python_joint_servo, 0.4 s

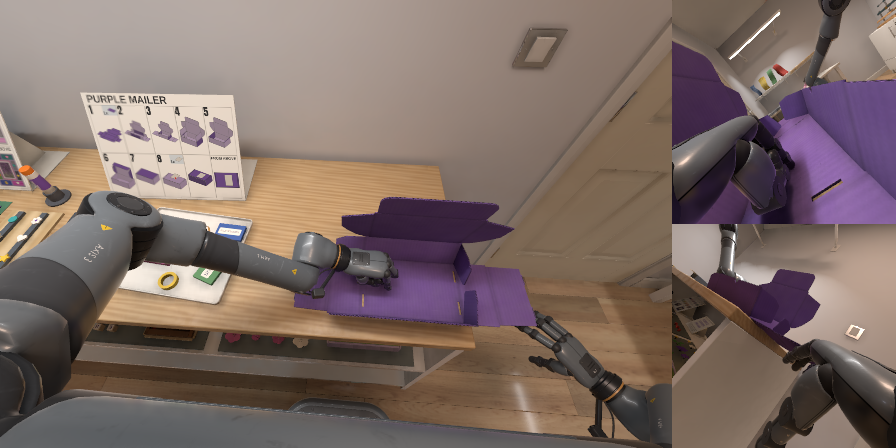R joints -9 31 28 48 119 -86 -118, 345 -455 758, 54 44 -72, 55 45 70, 96, tips 17 -13 122, 29 107 123, 6 107 125, -18 107 121. L joints 59 35 -109 87 37 21 19, 436 -97 833, 1 -48 -88, -2 88 -48, 0, tips 23 -44 81, 24 -50 125, 6 -44 75, -13 -40 67. Torso joints 758. Base. Camera 123 6 1504, 59 5 -81, 8 -100 0
right.servo_j([-0.158, 0.546, 0.492, 0.843, 2.080, -1.494, -2.059])
right.gripper.move(0.096)
right.move_thumb(0.017, -0.013, 0.122)
right.move_index(0.029, 0.107, 0.123)
right.move_middle(0.006, 0.107, 0.125)
right.move_ring(-0.018, 0.107, 0.121)
left.servo_j([1.024, 0.608, -1.894, 1.515, 0.653, 0.361, 0.335])
left.gripper.move(0.000)
left.move_thumb(0.023, -0.044, 0.081)
left.move_index(0.024, -0.050, 0.125)
left.move_middle(0.006, -0.044, 0.075)
left.move_ring(-0.013, -0.040, 0.067)
torso.move(0.758)
base.move(0.000, 0.000, 0.000)

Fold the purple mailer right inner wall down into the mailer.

right.servo_j([-0.249, 0.559, 0.483, 1.051, 2.086, -1.440, -1.941])
right.move_index(0.030, 0.106, 0.123)
right.move_middle(0.006, 0.108, 0.125)
left.servo_j([1.019, 0.600, -1.899, 1.503, 0.653, 0.358, 0.333])
left.move_thumb(0.023, -0.044, 0.080)
left.move_index(0.024, -0.051, 0.125)
